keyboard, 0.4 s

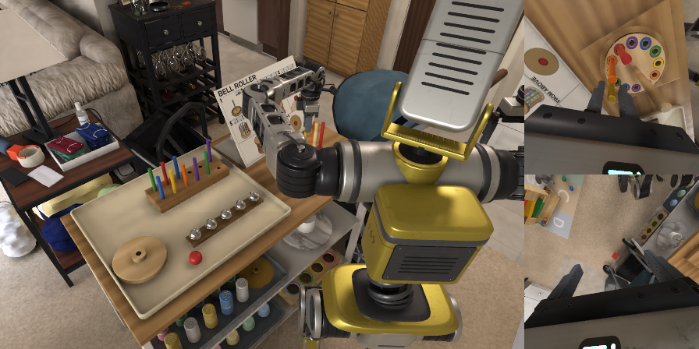R 664 564 761, 0 100 0, -100 0 3, 110. L 164 713 1048, 0 100 0, 4 0 -100, 25. Base. Camera 858, 0 67 74, 100 0 0

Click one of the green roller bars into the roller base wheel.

L> r20
